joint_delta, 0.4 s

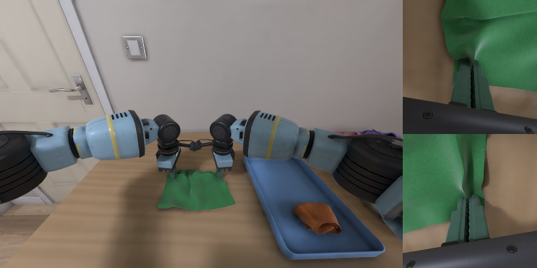R joints 128 15 -97 73 94 -84 -40, 608 -69 774, 1 1 -100, 99 12 1, 2. L joints 130 21 -100 78 96 -83 -42, 604 109 774, 0 0 -100, -99 13 0, 2. Torso joints 263. Base. Head 0 32. Camera 246 0 1185, 85 0 -53, 0 -100 0

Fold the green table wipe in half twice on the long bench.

R509504505509504487507498 L509507507507505488501499 B500500500
